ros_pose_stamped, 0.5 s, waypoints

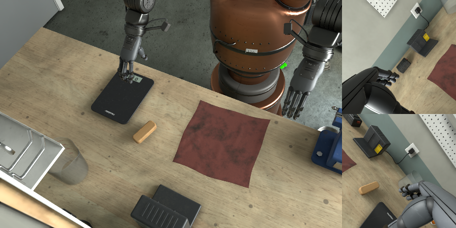R 560 -199 220, 0 0 -100, 100 0 0, 81, tips 13 -10 103, 18 89 104, 3 90 105, -11 90 102. L 526 271 304, 0 0 -100, -100 0 0, 81, tips 13 10 103, 18 -89 104, 3 -89 105, -11 -90 102. Camera 1027 291 999, -40 -34 -85, -48 87 -12
right_pose: {position: {x: 0.5598, y: -0.1989, z: 0.2197}, orientation: {x: -0.707, y: -0.707, z: 0.000, w: 0.000}}
right_gripper: {position: 0.0806}
right_thumb: {thumb_x: 0.0125, thumb_y: -0.0103, thumb_z: 0.1033}
right_index: {index_x: 0.0178, index_y: 0.0890, index_z: 0.1043}
right_middle: {middle_x: 0.0033, middle_y: 0.0896, middle_z: 0.1053}
right_ring: {ring_x: -0.0106, ring_y: 0.0899, ring_z: 0.1022}
left_pose: {position: {x: 0.5263, y: 0.2707, z: 0.3041}, orientation: {x: 0.707, y: -0.707, z: 0.000, w: 0.000}}
left_gripper: {position: 0.0806}
left_thumb: {thumb_x: 0.0126, thumb_y: 0.0103, thumb_z: 0.1033}
left_index: {index_x: 0.0178, index_y: -0.0890, index_z: 0.1043}
left_middle: {middle_x: 0.0034, middle_y: -0.0895, middle_z: 0.1053}
left_ring: {ring_x: -0.0106, ring_y: -0.0901, ring_z: 0.1021}

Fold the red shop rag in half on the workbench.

right_pose: {position: {x: 0.5625, y: -0.1632, z: 0.1998}, orientation: {x: -0.701, y: -0.713, z: 0.000, w: 0.000}}
right_gripper: {position: 0.0581}
right_thumb: {thumb_x: 0.0126, thumb_y: 0.0065, thumb_z: 0.1049}
right_index: {index_x: 0.0177, index_y: 0.0725, index_z: 0.1060}
right_middle: {middle_x: 0.0033, middle_y: 0.0749, middle_z: 0.1054}
right_ring: {ring_x: -0.0105, ring_y: 0.0759, ring_z: 0.1024}
left_pose: {position: {x: 0.5317, y: 0.2566, z: 0.2672}, orientation: {x: 0.713, y: -0.701, z: 0.000, w: 0.000}}
left_gripper: {position: 0.0582}
left_thumb: {thumb_x: 0.0127, thumb_y: -0.0064, thumb_z: 0.1049}
left_index: {index_x: 0.0177, index_y: -0.0725, index_z: 0.1060}
left_middle: {middle_x: 0.0034, middle_y: -0.0748, middle_z: 0.1054}
left_ring: {ring_x: -0.0105, ring_y: -0.0752, ring_z: 0.1023}
